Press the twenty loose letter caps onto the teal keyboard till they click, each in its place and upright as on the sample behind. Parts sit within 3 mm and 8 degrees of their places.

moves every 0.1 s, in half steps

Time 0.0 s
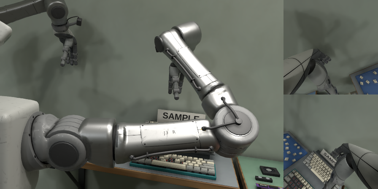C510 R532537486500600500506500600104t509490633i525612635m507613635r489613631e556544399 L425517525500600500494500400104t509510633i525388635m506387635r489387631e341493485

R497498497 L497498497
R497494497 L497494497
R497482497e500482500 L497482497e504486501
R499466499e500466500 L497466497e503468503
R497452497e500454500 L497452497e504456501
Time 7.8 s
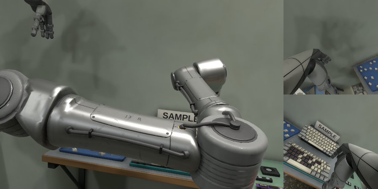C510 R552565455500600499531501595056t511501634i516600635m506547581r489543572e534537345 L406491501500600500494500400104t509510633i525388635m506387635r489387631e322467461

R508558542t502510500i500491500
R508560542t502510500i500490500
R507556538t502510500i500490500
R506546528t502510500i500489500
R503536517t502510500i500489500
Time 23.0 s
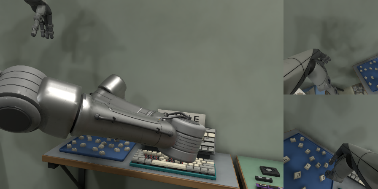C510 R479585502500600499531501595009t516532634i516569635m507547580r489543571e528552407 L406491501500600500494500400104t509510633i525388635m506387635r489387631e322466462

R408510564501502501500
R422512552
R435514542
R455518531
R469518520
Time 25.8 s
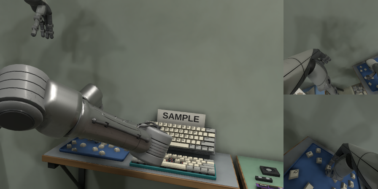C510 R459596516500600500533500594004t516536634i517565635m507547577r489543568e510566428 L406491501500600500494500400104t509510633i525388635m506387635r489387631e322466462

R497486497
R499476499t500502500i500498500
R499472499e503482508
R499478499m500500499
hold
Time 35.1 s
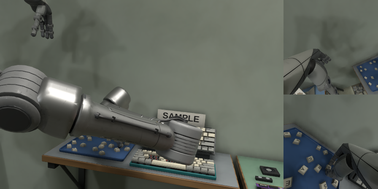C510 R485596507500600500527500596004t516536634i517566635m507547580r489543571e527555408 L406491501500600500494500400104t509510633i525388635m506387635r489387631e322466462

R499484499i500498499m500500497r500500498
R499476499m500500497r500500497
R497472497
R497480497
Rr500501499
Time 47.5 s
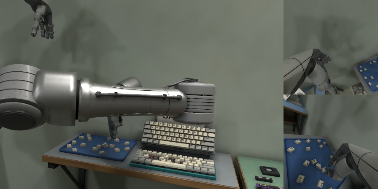C510 R478585502500600500467500594000t516538633i517561635m507547576r489544568e533529404 L406491501500600500494500400104t509510633i525388635m506387635r489387631e322466462

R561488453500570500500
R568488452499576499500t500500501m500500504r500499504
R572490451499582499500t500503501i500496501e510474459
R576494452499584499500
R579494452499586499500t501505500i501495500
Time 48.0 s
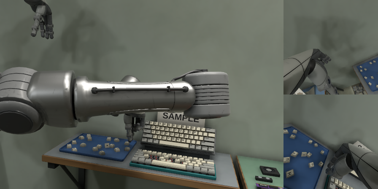C510 R497583490499600500538500592000t517540635i518557636m507547580r489543571e536522391 L406491501500600500494500400104t509510633i525388635m506387635r489387631e322466461

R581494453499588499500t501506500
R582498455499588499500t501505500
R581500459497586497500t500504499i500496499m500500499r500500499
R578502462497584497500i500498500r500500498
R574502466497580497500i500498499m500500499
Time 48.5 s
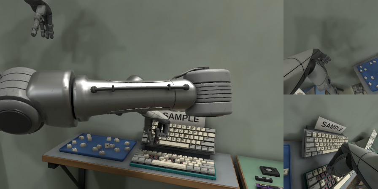C510 R519583479499600501592500538000t517542635i518555636m507547579r489543570e536520389 L406491501500600500494500400104t509510633i525388635m506387635r489387631e322466461

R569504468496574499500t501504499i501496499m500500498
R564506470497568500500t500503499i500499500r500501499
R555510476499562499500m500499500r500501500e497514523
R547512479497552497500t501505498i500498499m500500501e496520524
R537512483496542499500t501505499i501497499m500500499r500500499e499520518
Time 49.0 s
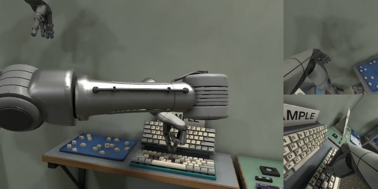C510 R535586473500600501599500483000t517542635i518554635m507547578r489544569e536522392 L406491501500600500494500400104t509510633i525388635m506387635r489387631e322465462

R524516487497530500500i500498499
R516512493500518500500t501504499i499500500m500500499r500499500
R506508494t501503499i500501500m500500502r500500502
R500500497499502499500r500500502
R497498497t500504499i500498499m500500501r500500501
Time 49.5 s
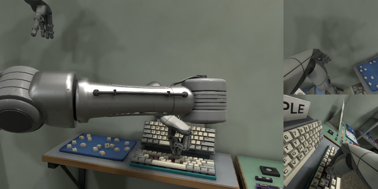C510 R538588472500600500596500472000t517541635i518554635m507547579r489544570e536525393 L406491501500600500494500400104t509510633i525388635m506387635r489387631e322466461

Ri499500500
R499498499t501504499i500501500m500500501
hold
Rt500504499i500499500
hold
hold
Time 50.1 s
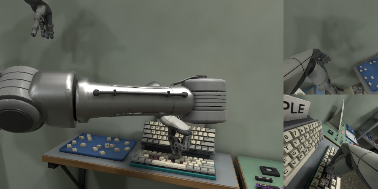C510 R538588472500600500596500472000t517542635i518556636m507547580r489544570e536525393 L406491501500600500494500400104t509510633i525388635m506387635r489387631e322466461

R492488500500494500500t501505499i501496499m500500499
R484480504500486500500t500503499i500498499
R475476511500476500500t499496499i499505500
R463480517500464500500t498490499i498513500m500500501r500500501
R450484521501452501500t499491500i499512500
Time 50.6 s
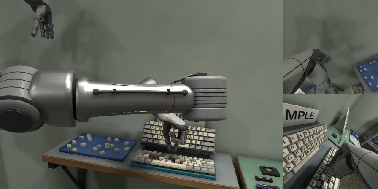C510 R533585474500600499599500489000t517539634i517559637m507547579r489544571e536523393 L406491501500600500494500400104t509510633i525388635m506387635r489387631e322466461

R442488524501444501500t499493500i499510499
R435490528500436500500
R429492531500428500500
R424494534501422501500
R419496535501418501500
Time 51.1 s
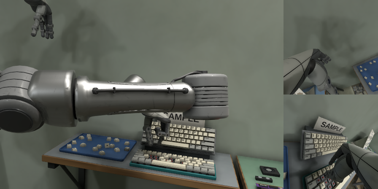C510 R516583483501600499588500548010t515532634i517569636m507547580r489544571e536522392 L406491501500600500494500400104t509510633i525388635m506387635r489387631e322466461

R417498538501418501500
R417500538503416503500e500500503
R417502538503416503500
R418504540503416503500
R421508537500420503500
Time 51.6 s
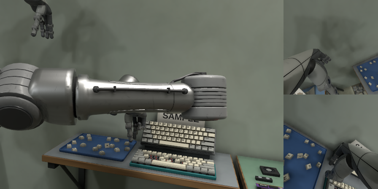C510 R495584493501600499530500595010t515532634i517569636m507547580r489544571e536524394 L406491501500600500494500400104t509510633i525388635m506387635r489387631e322465462

R426508534501424501500
R432510531503432503500
R438512528501438504500
R448512524500448503500
R458514520501458501500
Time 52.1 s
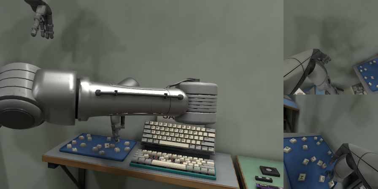C510 R478587501501600499471501596010t515532634i517569636m507547580r489544571e533529403 L406491501500600500494500400104t509510633i525388635m506387635r489387631e322465462

R470516513501470501500
R480516506501480501500
R490510501
hold
hold
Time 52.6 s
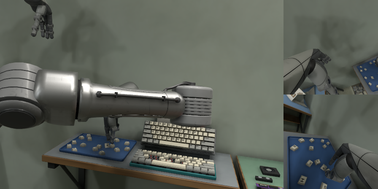C510 R473590504500600500456500590010t515532634i517569636m507547580r489544571e532531406 L406491501500600500494500400104t509510633i525388635m506387635r489387631e322465462

R497496497500500500500
hold
R499498499500498500500t500502500i500498500
R500494500500488500500t501505500i501495500
R501492504500476500500
R504492507500462500500t501504500i501495500
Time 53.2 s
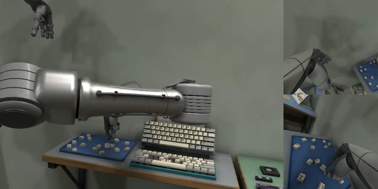C510 R474590504500600500445500583003t516536634i517564636m507547580r489544571e532530407 L406491501500600500494500400104t509510633i525388635m506387635r489387631e322465462

R506494508500448500500t501504500i500495500
R507496510500442500500i500495500
R504500510500442500500t500504500i500494500
R501502507500454500500t501504500i501495499
R501504504500466500500i501496499
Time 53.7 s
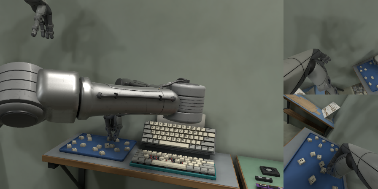C510 R476590507500600500413500549000t517542634i518556635m507547580r489544571e529530414 L406491501500600500494500400104t509510633i525388635m506387635r489387631e322465462

R500500500500482500500t500504500
R499498499t501504500
Rt500502499i500497499m500500499r500500499
Rt500502499i500496499m500500498r500500498
R497500497t500502499m500500497r500500497
R499506490t500503499
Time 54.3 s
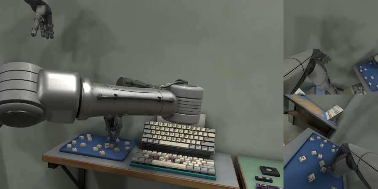C510 R476591507500600500411500545000t517543634i518556636m507547578r489544569e528532416 L406491501500600500494500400104t509510633i525388635m506387635r489387631e322465462

R497512483m500500498
R497514486r500500499
R497512494
R499508499
R501502501
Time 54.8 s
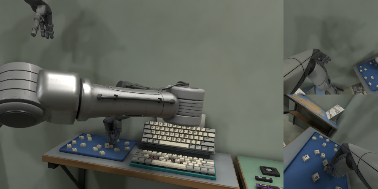C510 R476594505500600500411500545000t517543634i518556636m507547576r489544567e529533415 L406490501500600500494500400104t509510633i525388635m506387635r489387631e322465462

R506500503
R508502506
R510502507
R510500507
R510500507
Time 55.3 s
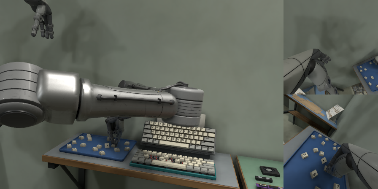C510 R478594507499600500411499545000t517543634i518556636m507547576r489544567e528533415 L406491501500600500494500400104t509510633i525388635m506387635r489387631e322465462

R511502506
R511502506
R508500506
R507500504
R504500501
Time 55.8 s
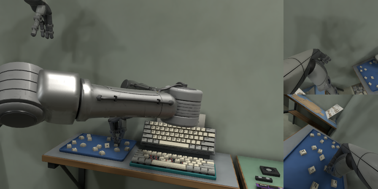C510 R480594509499600500411499545000t517543634i518556636m507547576r489544567e528534416 L406491501500600500494500400104t509510633i525388635m506387635r489387631e322465462

R503494500
R500488500
R501482504t500499500i500501500m500500501r500500501
R503480506t499494500i499508500m500500503r500500503
R501486504t498490500i498513500m500500504r500500504
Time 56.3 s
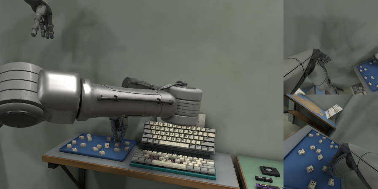C510 R482591510500600500411500545000t517541634i518558636m507547577r489544569e527533417 L406491501500600500494500400104t509510633i525388635m506387635r489387631e322465462

hold
hold
Rt500498500
Ri500501500
hold
R497498497500498500500
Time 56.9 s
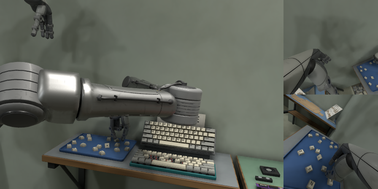C510 R482591510500600500411500545009t516532634i516569636m507547580r489544572e527532417 L406491501500600500494500400104t509510633i525388635m506387635r489387631e322465462

R494504492500482500500
R492510486500468500500
R493518490500476500500e489514520
R497520494499490499500e493506513
R499516499e494508508
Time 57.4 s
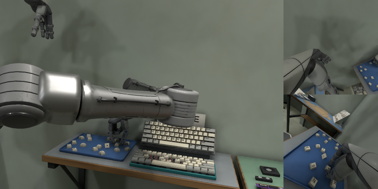C510 R481595509500600500404500530009t516532634i516569636m507547580r489544572e526535420 L406491501500600500494500400104t509510633i525388635m506387635r489387631e322466462

R499508499t500502500i500498500
Rt500503500i500497500
R497500497t500503499i500497499m500500499r500500499
Rt500503499i500496499m500500497r500500497
Rm500500497
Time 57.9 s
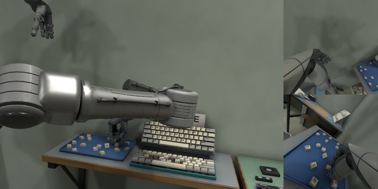C510 R481596509500600500405500530005t516535634i517565635m507547578r489544569e526535420 L406491501500600500494500400104t509510633i525388635m506387635r489387631e322466462

Rt500502500i500498500m500500497r500500498
Rr500500499
R499498499r500500499
R499496499t500502500
R499492499i500498499
R499484499t500503499
R497476497
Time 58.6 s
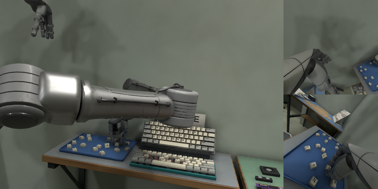C510 R481595509500600500405500530004t516536634i517565635m507548576r489544568e526535420 L406491501500600500494500400104t509510633i525388635m506387635r489387631e322466462

R497472497i500498500
R499480499
R499490499t500502500
hold
hold
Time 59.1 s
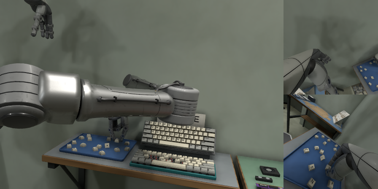C510 R481591509500600500405500530004t516536634i517565636m507547576r489544568e526533420 L406491501500600500494500400104t509510633i525388635m506387635r489387631e322466462

R504486490500492500500
R513474479500484500500
R524472467500470500500
R535476456500456500500
R548480446500444500500
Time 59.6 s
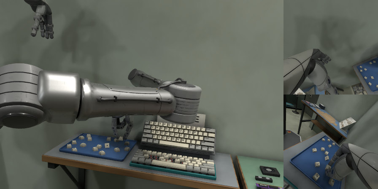C510 R486586503500600500400500509003t516536634i517565636m507547576r489544568e527531418 L406491501500600500494500400104t509510633i525388635m506387635r489387631e322466462

R558482439500434500500
R565484435499428499500e497490508
R569488436496424499500
R571492441496420499500
R572496445499420499500e494480514
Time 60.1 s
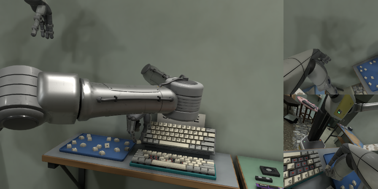C510 R504583487499600501416500446003t516536634i517565636m507547576r489544568e527529418 L406491501500600500494500400104t509510633i525388635m506387635r489387631e322466461

R569500451499424499500e497464511
R565502458497430497500e494460511 Le504498504
R557508466497438497500e493464510
R550512473497448497500e494476506
R534516480499462499500e496486507
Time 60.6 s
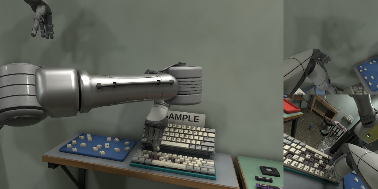C510 R520585477499600500461500408003t516536634i517565636m507547576r489544568e527519418 L406491501500600500494500400104t509510633i525388635m506387635r489387631e322466461

R523520486500476497500e497496506
R510512493500488497500
R501502496
hold
hold
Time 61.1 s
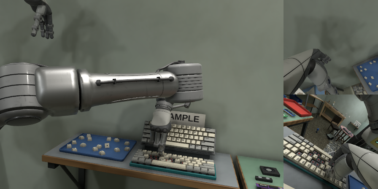C510 R524588475500600500472500404003t516536634i517565636m507547576r489544568e527518417 L406491501500600500494500400104t509510633i525388635m506387635r489387631e322466461

R499502499
R499504499
R497504497
R497502497
Rt500501500i500499500
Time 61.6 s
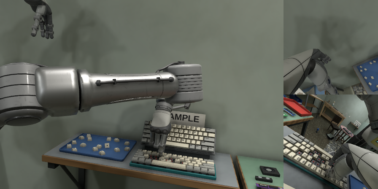C510 R524589475500600500471500404003t516536634i517564635m507547576r489544568e527519418 L406491501500600500494500400104t509510633i525388635m506387635r489387631e322466461

Rt500499500i500501500
hold
Rt500499500i500502500
Rt500498500i500502500
Rt499497500i499504500
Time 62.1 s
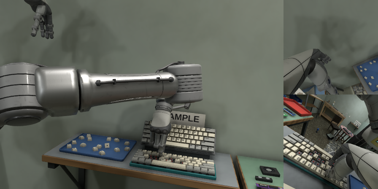C510 R524589475500600500471500404005t516535634i517566635m507547576r489544568e527519418 L406491501500600500494500400104t509510633i525388635m506387635r489387631e322466461

Rt499496500i499504500
Ri499504500
R499494501503500500500t499496500i499504500
R499488504506500497500i499504501
R503488514510500496500t500499500i500501500m500500501r500500501
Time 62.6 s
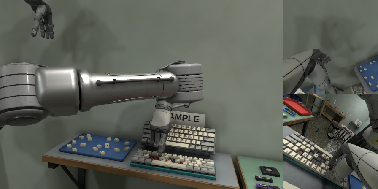C510 R524588476501600503471503404013t515530634i516571636m507547576r489544568e528518417 L406491501500600500494500400104t509510633i525388635m506387635r489387631e322466461

R506492520513500496500t500501500i500499500m500500502r500500502
R503498514m500500502r500500503
R500500506m500500502
R499502501m500500502
R499504499
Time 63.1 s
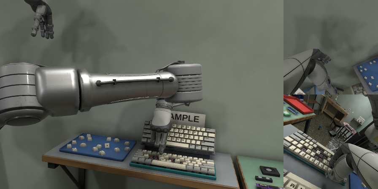C510 R525589480502600507471507404011t515531634i516570635m507547579r489544571e527518418 L406491501500600500494500400104t509510633i525388635m506387635r489387631e322466461

R499506496
R497506497
R499506499
hold
hold
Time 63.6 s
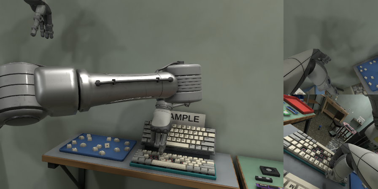C510 R525589480502600507471507404010t515531634i516569635m507547580r489544571e527519418 L406490501500600500494500400104t509510633i525388635m506387635r489387631e322466462

R500496500493500501500i500501501
R497486503487500504500t500501500i500500501e483498531
R486478506490506504500t500503499i500498499e483486531
R473472507496514501500t500504500i500496499m500500498r500500499e486478523
R455476511499526499500t500500501i500499500m499500501r500500501e487484518
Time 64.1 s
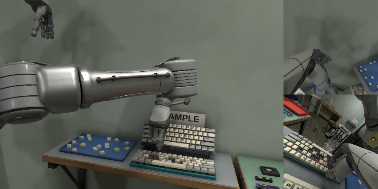C510 R522585481500600500464500407006t516534634i517567635m507547579r489544570e525516422 L406491501500600500494500400104t509510633i525388635m506387635r489387631e322466462

R439480518500540500500t500499501r500500501e487488521
R424486525500550500500i500501500e489496520
R409490531500558500500
R400494535501564501500
R392498537501568501500
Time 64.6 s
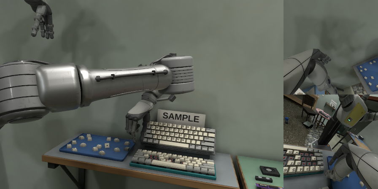C510 R499583489501600499424501435008t516533635i517568635m506547581r489544572e523514425 L406491501500600500494500400104t509510633i525388635m506387635r489387631e322466462

R390500537501570501500
R390504537503572503500
R395508534503568503500
R402510532503564503500
R415514528503556503500e497502506
